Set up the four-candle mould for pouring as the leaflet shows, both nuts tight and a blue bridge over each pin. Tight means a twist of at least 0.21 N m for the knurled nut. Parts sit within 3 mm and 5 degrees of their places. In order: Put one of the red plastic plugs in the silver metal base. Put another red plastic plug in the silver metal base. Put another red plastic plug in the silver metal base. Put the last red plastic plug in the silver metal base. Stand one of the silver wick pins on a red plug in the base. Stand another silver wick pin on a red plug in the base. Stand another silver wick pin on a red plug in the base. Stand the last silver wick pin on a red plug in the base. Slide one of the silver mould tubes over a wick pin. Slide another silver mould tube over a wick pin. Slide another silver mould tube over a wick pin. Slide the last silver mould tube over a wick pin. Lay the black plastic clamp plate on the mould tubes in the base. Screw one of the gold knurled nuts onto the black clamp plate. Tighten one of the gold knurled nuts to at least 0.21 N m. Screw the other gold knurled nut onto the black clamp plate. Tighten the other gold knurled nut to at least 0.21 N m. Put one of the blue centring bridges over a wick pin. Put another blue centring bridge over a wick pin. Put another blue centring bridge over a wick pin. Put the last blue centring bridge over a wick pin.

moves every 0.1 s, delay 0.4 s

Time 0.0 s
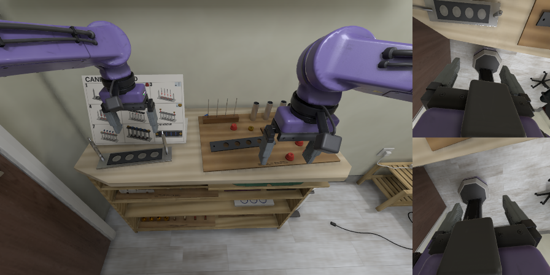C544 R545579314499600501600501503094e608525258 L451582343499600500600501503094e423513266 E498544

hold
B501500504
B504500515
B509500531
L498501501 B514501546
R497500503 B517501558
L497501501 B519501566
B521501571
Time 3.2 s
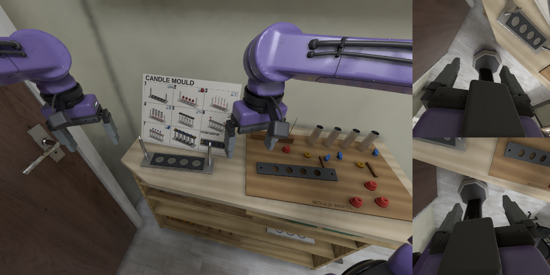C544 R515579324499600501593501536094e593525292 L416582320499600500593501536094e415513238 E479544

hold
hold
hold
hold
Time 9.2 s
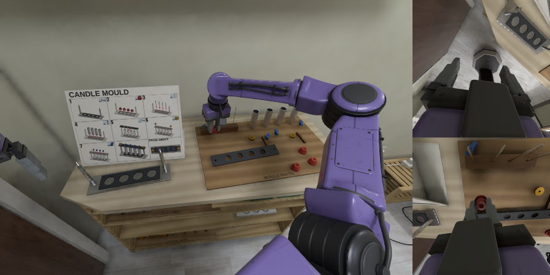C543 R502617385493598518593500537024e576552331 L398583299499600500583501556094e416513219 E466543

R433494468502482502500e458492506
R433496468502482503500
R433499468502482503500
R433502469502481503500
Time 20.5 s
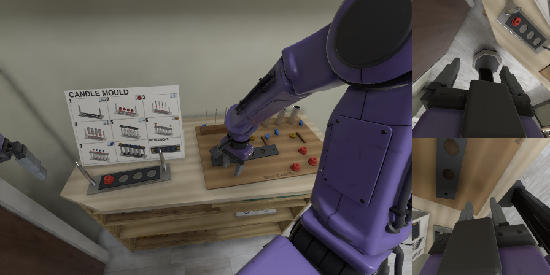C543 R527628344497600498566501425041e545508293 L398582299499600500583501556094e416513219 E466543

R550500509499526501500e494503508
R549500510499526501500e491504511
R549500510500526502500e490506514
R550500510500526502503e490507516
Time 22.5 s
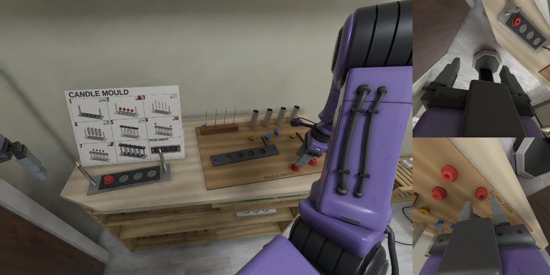C543 R590630356489599505459500409043e555517309 L398583299499600500583501556094e416513219 E466543

hold
R500509499
R500517498500500501500
R500524497
R500524498
R500518499
hold
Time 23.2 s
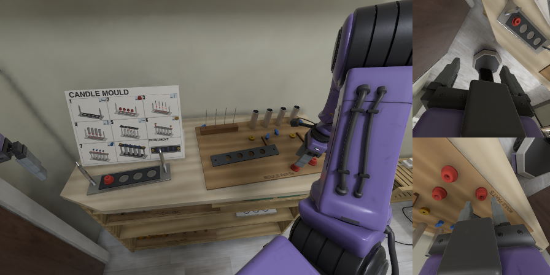C543 R590632356489599505459500409043e556517311 L398583299499600500583501556094e416513219 E466543

hold
hold
hold
R500500500500500500460
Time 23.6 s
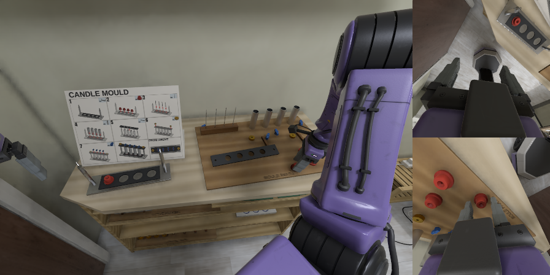C543 R589638356488599505459500409043e559520313 L398583299499600500583501556094e416513219 E466543

R501500500500500500460
R500500500500500500468
hold
hold
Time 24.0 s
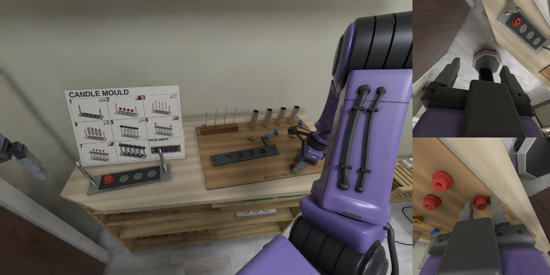C543 R590639356488599505459500409043e559520313 L398583299499600500583501556094e416513219 E466543

hold
R498489499
R493479498500499500500
R476475493501497501500
R458478487501495501500e466483478
R442486483501493502500e458485477
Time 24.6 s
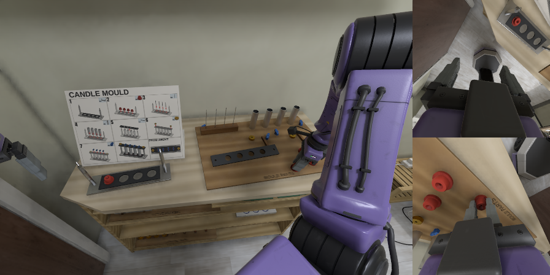C543 R589639356488599505459500409024e559520313 L398583299499600500583501556094e416513219 E466543

R434493480500493502500
R429497479500492503500
R428498479500492503500
R428498479500492503500
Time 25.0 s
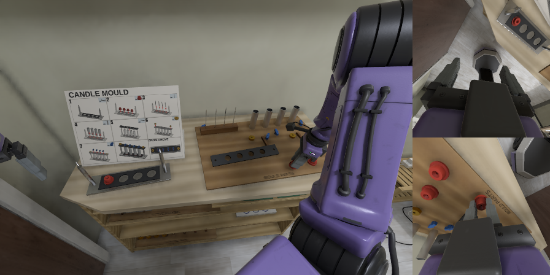C543 R581632353487599506462501408024e549514306 L398582299499600500583501556094e416513219 E466543

R429498478500492503500
R428498478500492503500
R428497478501492503500
R428497478501492503500
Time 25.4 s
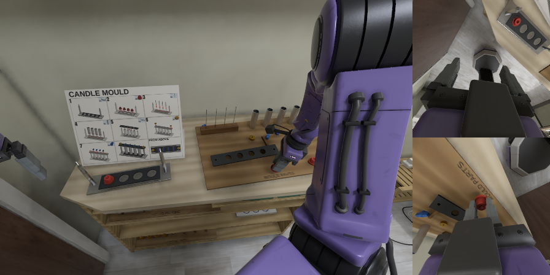C543 R560630347485599505470501405024e538511298 L398582299499600499583501556094e416513219 E466543

R428497478500492503500
R428498479500492503500
R428499480500492504500
R428500482500492504500
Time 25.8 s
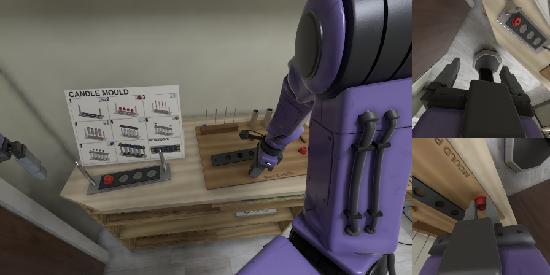C543 R537630341482598505478501402024e531509288 L398582299499600500583501556094e416513219 E466543

R428500483500492504500e490501491
R428499486500491504500e493502498
R427497488500491504500e498501506
R426496491500492504500e497503511
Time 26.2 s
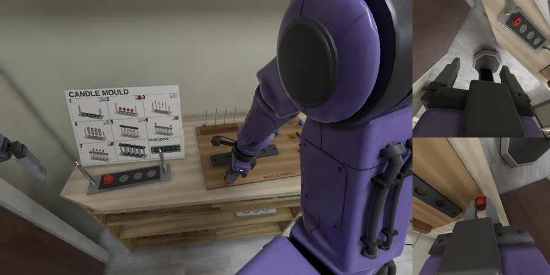C543 R515629334480598503486501401024e525509280 L398582299499600500583501556094e416513219 E466543

R425496494500492504500e494505516
R424496498500492504500e489509520
R423496502500492504500e484512522
R423496506500492503500e481516525
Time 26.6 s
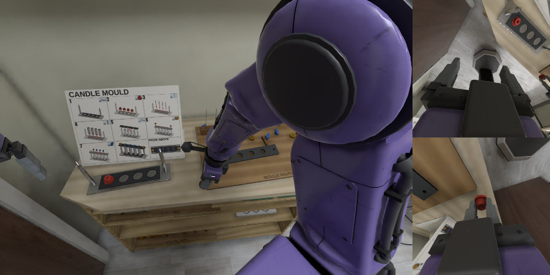C543 R493629330477597502496500400024e522510280 L398582299499600500583501556094e416513219 E466543

R423496510500492503500e479520528
R424496515500492504500e476524530
R425496519500492504500e475528531
R426497524500493504500e473533532
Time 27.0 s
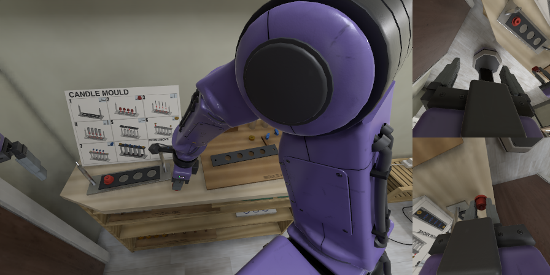C543 R470629329474597499504500400024e517513286 L398582299499600500583501556094e416513219 E466543

R427499527500493503500e473539535
R432503528500494503500e474544535
R440509526500494503500
R458516519
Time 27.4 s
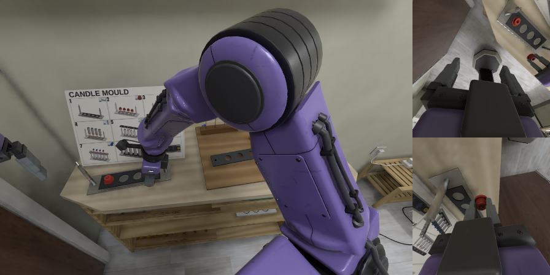C543 R446628334472596496513500401024e509521295 L398582299499600500583501556094e416513219 E466543

R476521511
R490517506
hold
hold
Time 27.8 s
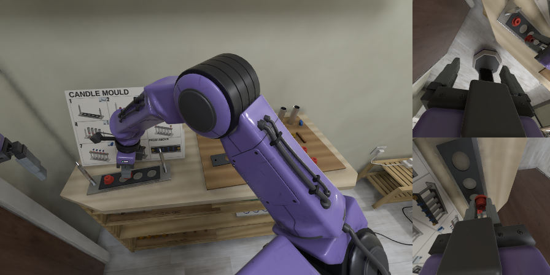C543 R426629342470595493520499402024e501535305 L398582299499600500583501556094e416513219 E466543

hold
hold
hold
hold
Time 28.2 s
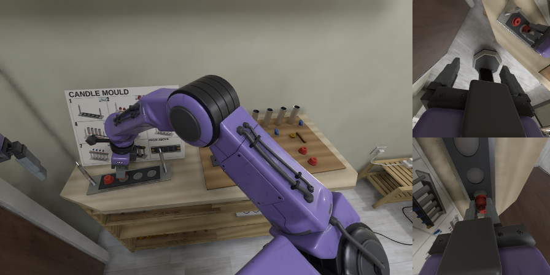C543 R422634344469595493521500402024e499539307 L398582299499600500583501556094e416513219 E466543

R499504499
R499507499
R499510499
R499510500
hold
R500504501
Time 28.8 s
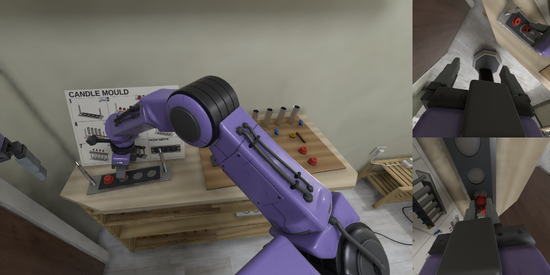C543 R421635344469595494521500402024e499540307 L398582299499600500583501556094e416513219 E466543

R503502501
R504502501500500499500
R503503500501500494500
R501503500502500489500e489511495
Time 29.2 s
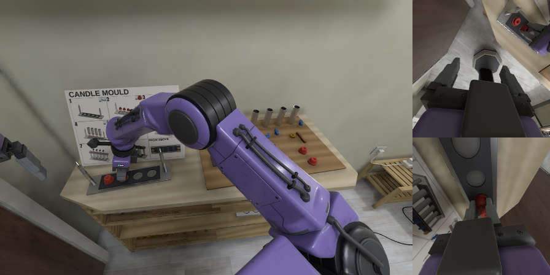C543 R421637344469595493521500402024e498541307 L398582299499600500583501556094e416513219 E466543

R499504499504500485500e486516494
R498503499504500485500e487518497
R498502499503500489500
hold
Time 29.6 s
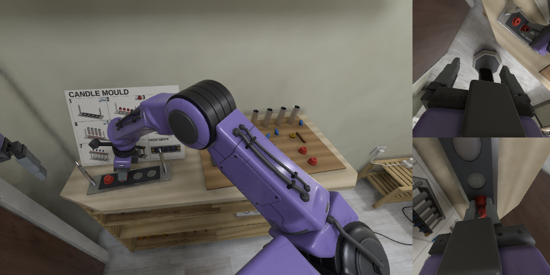C543 R422638344472596494521500402024e496542307 L398582299499600500583501556094e416513219 E466543

hold
hold
hold
hold
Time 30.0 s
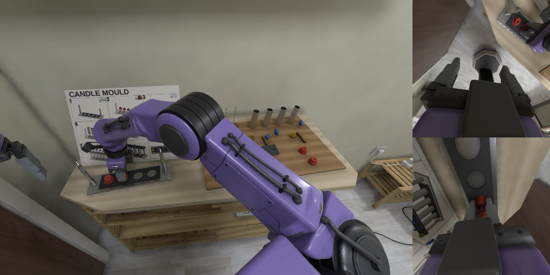C543 R421639344486599497522500402024e493547306 L398582299499600500583501556094e416513219 E466543

R500500500500500501515
hold
R500500500
R500500500500500500500
R500493500
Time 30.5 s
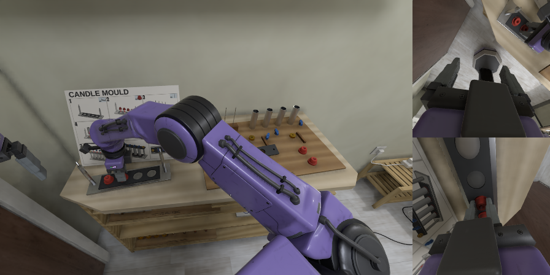C543 R421639344487599498521500402026e493547306 L398582299499600500583501556094e416513219 E466543

R500481500
R509468498500498500500
R525461494500495499500
R544464489500491499500
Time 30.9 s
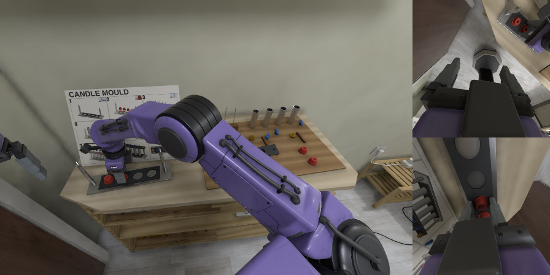C543 R421639344487599498522500402039e493547306 L398582299499600500583501556094e416513219 E466543

R561473486500487499500
R571484484500485498500
R576490483500484498500
R578495484500484498500e552462497
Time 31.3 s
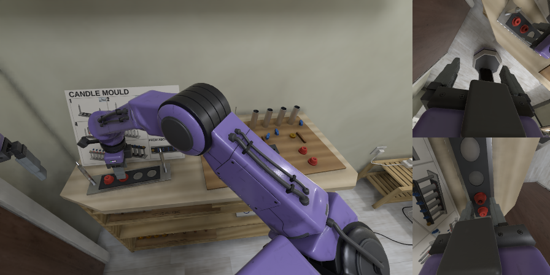C543 R427629342487599498525501403039e498537304 L398582299499600500583501556094e416513219 E466543

R579497487500483498500
R580498490500483498500
R581498494500483498500
R580498497500483497505
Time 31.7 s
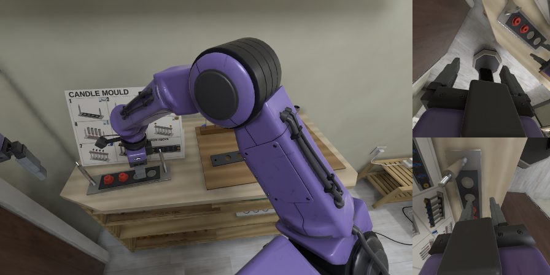C543 R449624338489599497541501409039e513522301 L398582299499600500583501556094e416513219 E466543

R579498502500482497500
R577499506500482497500e556491500
R577499509501482498500
R576500512501482498497
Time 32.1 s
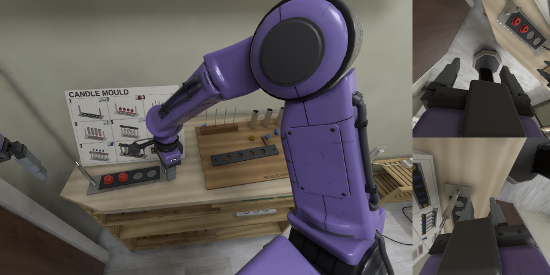C543 R474623336491599496556502417039e531513301 L398582299499600500583501556094e416513219 E466543

R576501515501482498500
R574502518501483498500e518493485
R572501521501483498500e492490479
R571499524501484498500e481490481
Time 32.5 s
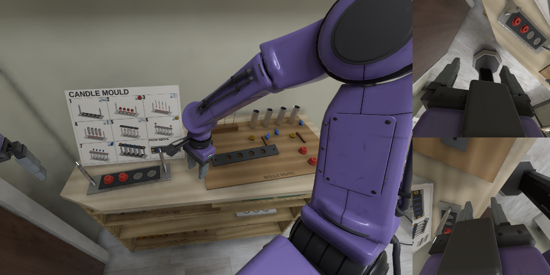C543 R498622339493600495571501430041e549511300 L398582299499600500583501556094e416513219 E466543

R571498527502483498500e490496490
R572499529502483498504e503500500
R574499530502483498500e512503506
R574499530502483498500e518506510
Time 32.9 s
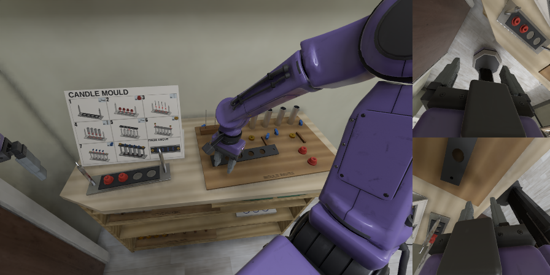C543 R521623345495600495583501444041e552509295 L398582299499600500583501556094e416513219 E466543

R573499530502483498500e522508512
R573499530502483498500e519510515
R574500530502483499500e514511518
R576501530502483499500e509512521
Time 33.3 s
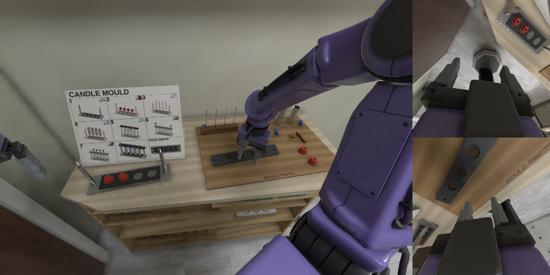C543 R543623354497600496592501460045e555509296 L398582299499600500583501556094e416513219 E466543

R576501530502482499503e507514524
R576500530502482498500e507517526
R576500529502482498496e508520528
R575501528502483498500e510523530
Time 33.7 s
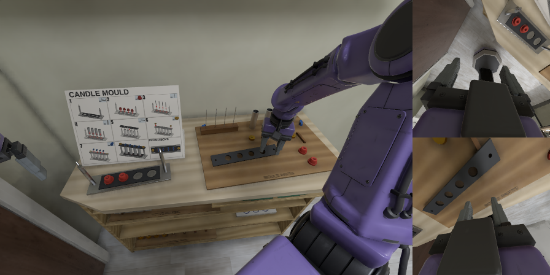C543 R565623363498600498597502478045e561513301 L398582299499600500583501556094e416513219 E466543

R572506526502484499500e514527530
R562513522502486499500e520528526
R544521515502490499500e519525521
R526523509502494499500
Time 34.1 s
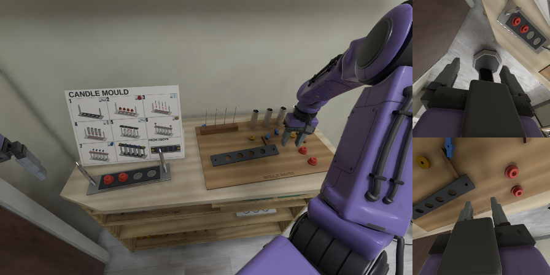C543 R588623372499600499600501497044e564518310 L398582299499600500583501556094e416513219 E466543

R512518504
hold
hold
hold
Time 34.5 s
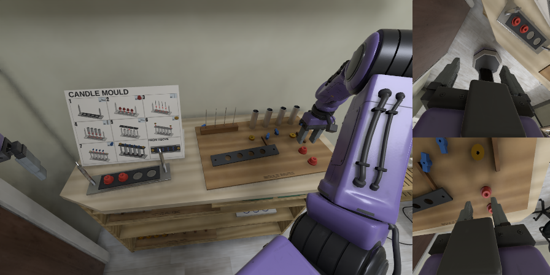C543 R604628378499600500600501509044e570526317 L398582299499600500583501556094e415513219 E466543

hold
hold
hold
R501508499
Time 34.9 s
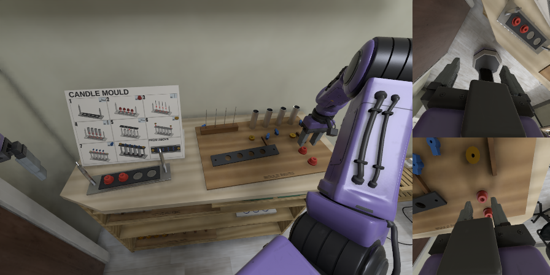C543 R605630379499600501599501510044e571528318 L398582299499600500583501556094e416513219 E466543

R502517497
R503524497
R502525499
R501518500
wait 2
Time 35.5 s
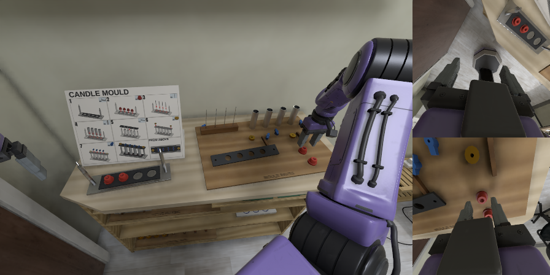C543 R605633378499600501599501510044e572529319 L398582299499600500583501556094e416513219 E466543

hold
hold
R500501500500500500460
R500501500500500500460
